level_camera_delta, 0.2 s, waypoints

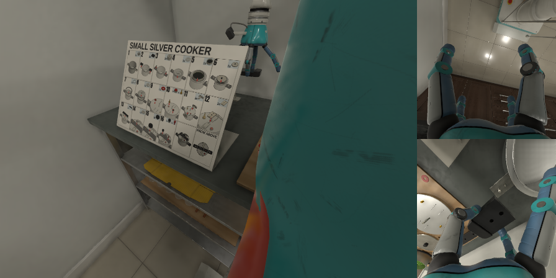R 147 113 544, 0 100 0, 46 0 89, 48, tips 0 -22 127, 98 0 106, 0 39 125, -94 0 109. L -342 122 -232, 0 100 0, 87 0 50, 126, tips 0 73 123, 73 0 123, 0 -73 123, -73 0 123. Base. Head -60 38. Camera 292, 0 62 79, 100 0 0

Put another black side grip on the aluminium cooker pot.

R501499499500500500485t500514495i500500500m500481496r497500497 L501499499500500500500 B525500500 E501500
